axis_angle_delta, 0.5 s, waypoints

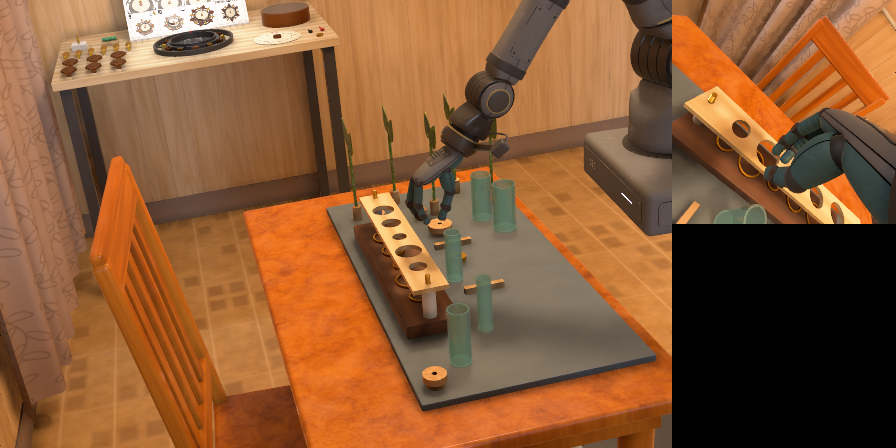R 494 84 159, 2 3 -100, 100 6 2, 14, tips 13 26 104, 18 53 105, 3 53 105. Base. Camera 752 1483 845, -6 -90 -43, -99 12 -11

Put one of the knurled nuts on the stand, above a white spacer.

position: -2.1 -7.2 0.6; rotation: -0.19 0.10 -0.98 7.6; gripper: 2.7; thumb: 0.0 -0.8 0.0; index: 0.0 0.7 0.0; middle: 0.0 0.7 0.0
base: 0.0 0.0 0.0
